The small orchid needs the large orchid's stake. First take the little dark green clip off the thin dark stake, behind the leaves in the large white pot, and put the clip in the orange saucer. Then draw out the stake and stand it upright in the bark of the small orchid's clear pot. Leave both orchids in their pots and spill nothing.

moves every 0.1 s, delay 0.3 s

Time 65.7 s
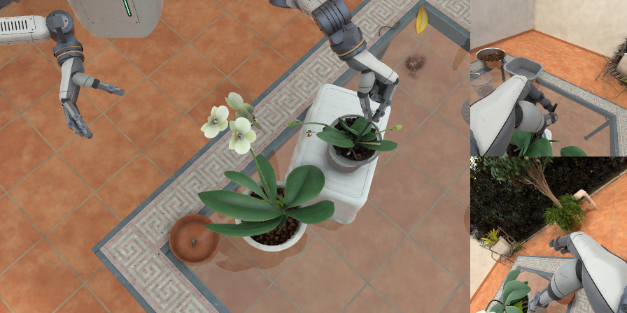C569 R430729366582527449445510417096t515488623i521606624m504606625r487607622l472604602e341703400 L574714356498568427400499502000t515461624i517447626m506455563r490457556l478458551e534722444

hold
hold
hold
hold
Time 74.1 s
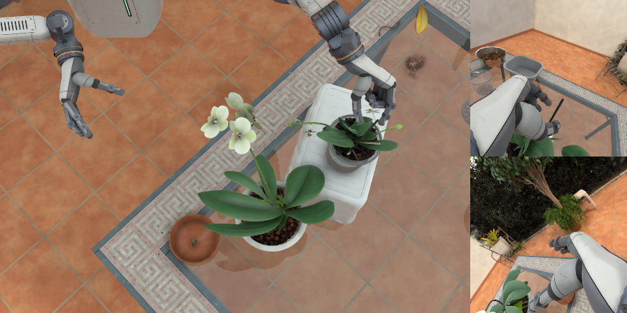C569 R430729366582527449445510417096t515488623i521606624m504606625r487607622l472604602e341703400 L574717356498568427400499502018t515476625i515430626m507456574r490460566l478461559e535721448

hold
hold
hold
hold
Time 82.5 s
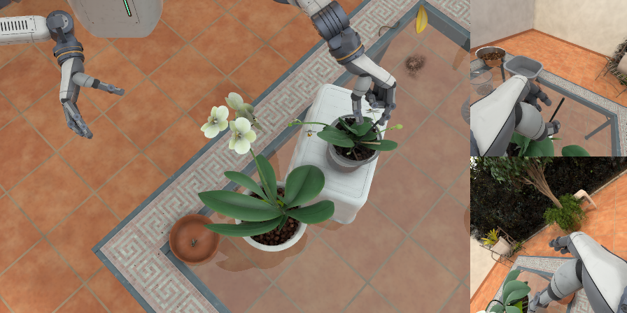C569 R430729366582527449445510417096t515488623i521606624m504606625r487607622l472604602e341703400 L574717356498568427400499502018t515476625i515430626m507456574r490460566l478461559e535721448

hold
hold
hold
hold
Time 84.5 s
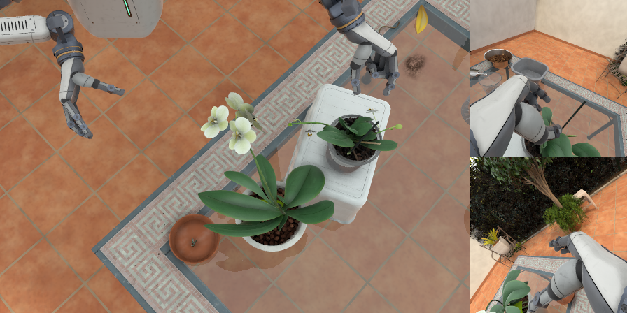C569 R430729366582527449445510417096t515488623i521606624m504606625r487607622l472604602e341703400 L575710372498568427400499502029t515484625i515423626m507456574r490460566l478461559e534714464

L500499503
hold
hold
hold
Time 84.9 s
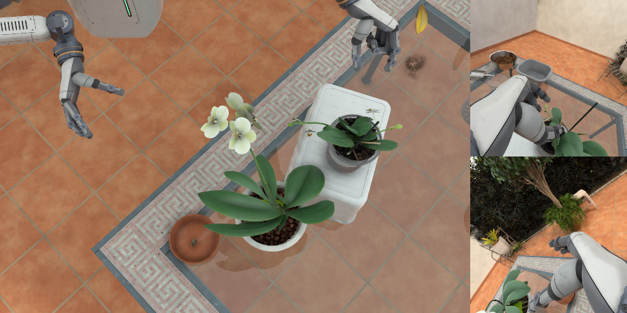C569 R430729366582527449445510417096t515488623i521606624m504606625r487607622l472604602e341703400 L575706382498568427400499502030t515484625i515422626m507456574r490460566l478461559e533712471

hold
hold
hold
hold
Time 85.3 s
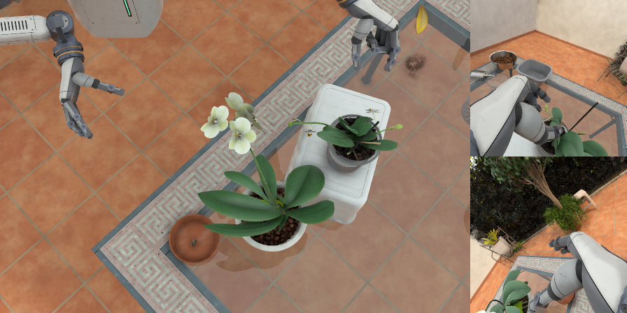C569 R430729366582527449445510417096t515488623i521606624m504606625r487607622l472604602e341703400 L575706382498568427400499502030t515484625i515422626m507456574r490460566l478461559e533712471

hold
hold
hold
hold
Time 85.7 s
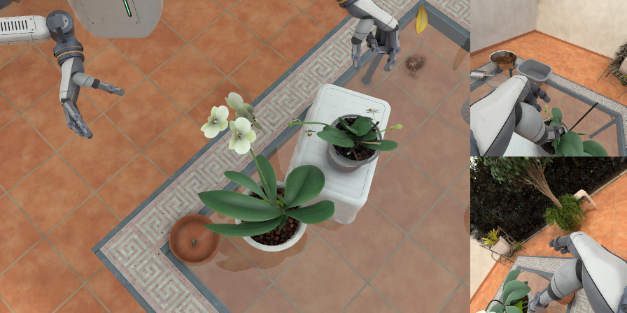C569 R430729366582527449445510417096t515488623i521606624m504606625r487607622l472604602e341703400 L575706382498568427400499502030t515484625i515422626m507456574r490460566l478461559e533712471

hold
hold
hold
hold
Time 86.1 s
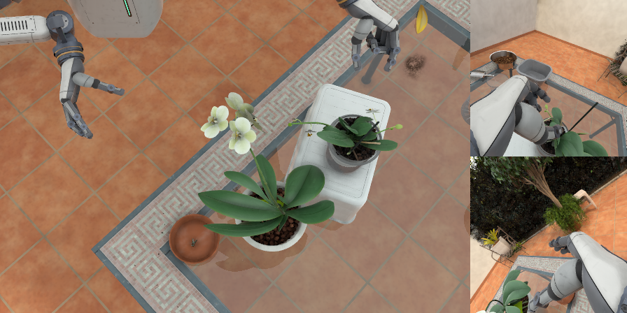C569 R430729366582527449445510417096t515488623i521606624m504606625r487607622l472604602e341703400 L575706382498568427400499502030t515484625i515422626m507456574r490460566l478461559e533712471

hold
hold
hold
hold
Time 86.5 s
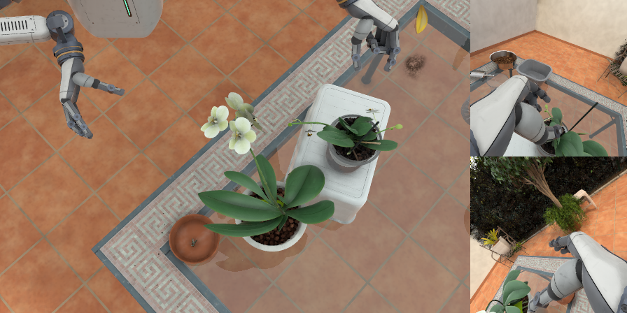C569 R430729366582527449445510417096t515488623i521606624m504606625r487607622l472604602e341703400 L575706382498568427400499502030t515484625i515422626m507456574r490460566l478461559e533712471

hold
hold
hold
hold
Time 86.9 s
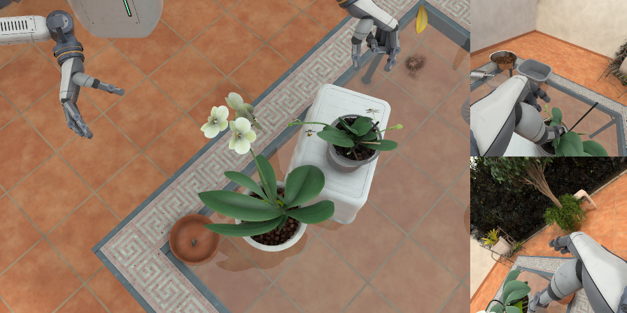C569 R430729366582527449445510417096t515488623i521606624m504606625r487607622l472604602e341703400 L575706382498568427400499502030t515484625i515422626m507456574r490460566l478461559e533712471

hold
hold
hold
hold
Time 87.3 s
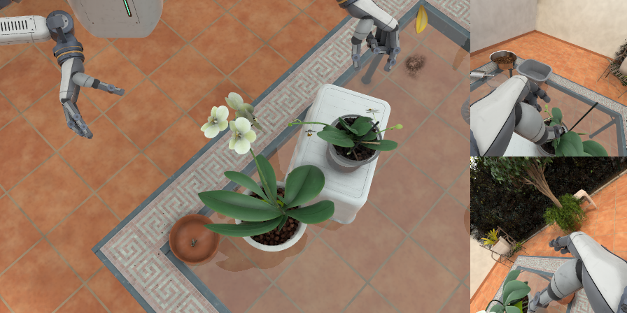C569 R430729366582527449445510417096t515488623i521606624m504606625r487607622l472604602e341703400 L575706382498568427400499502030t515484625i515422626m507456574r490460566l478461559e533712471

hold
hold
hold
hold
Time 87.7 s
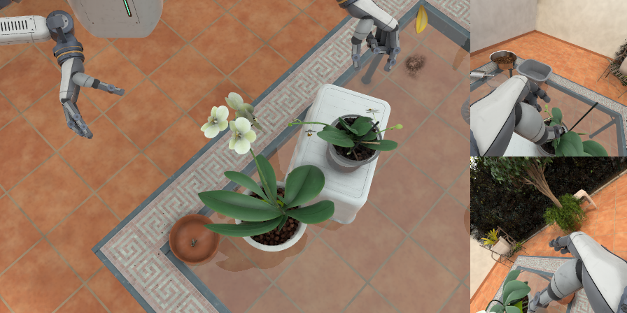C569 R430729366582527449445510417096t515488623i521606624m504606625r487607622l472604602e341703400 L575706382498568427400499502030t515484625i515422626m507456574r490460566l478461559e533712471

hold
hold
hold
hold
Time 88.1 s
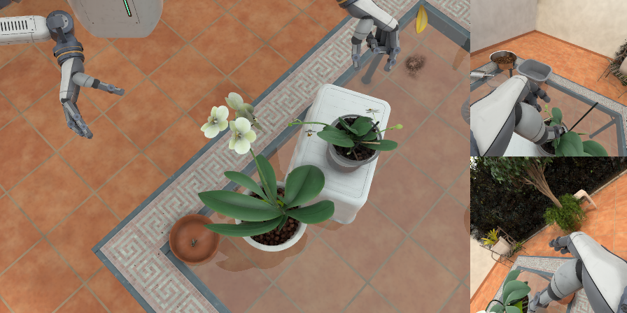C569 R430729366582527449445510417096t515488623i521606624m504606625r487607622l472604602e341703400 L575706382498568427400499502030t515484625i515422626m507456574r490460566l478461559e533712471

hold
hold
hold
hold
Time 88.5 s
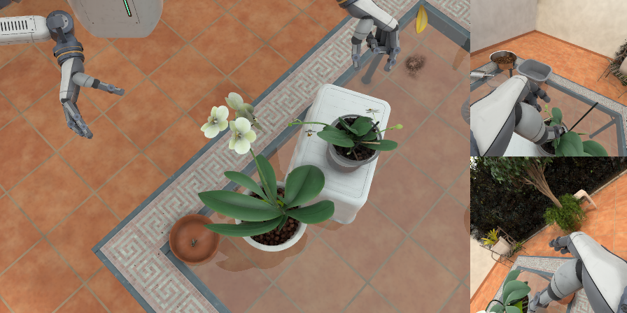C569 R430729366582527449445510417096t515488623i521606624m504606625r487607622l472604602e341703400 L575706382498568427400499502030t515484625i515422626m507456574r490460566l478461559e533712471

hold
hold
hold
hold
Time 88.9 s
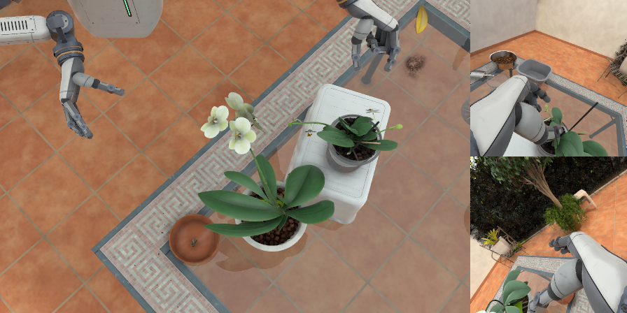C569 R430729366582527449445510417096t515488623i521606624m504606625r487607622l472604602e341703400 L575706382498568427400499502030t515484625i515422626m507456574r490460566l478461559e533712471

hold
hold
hold
hold
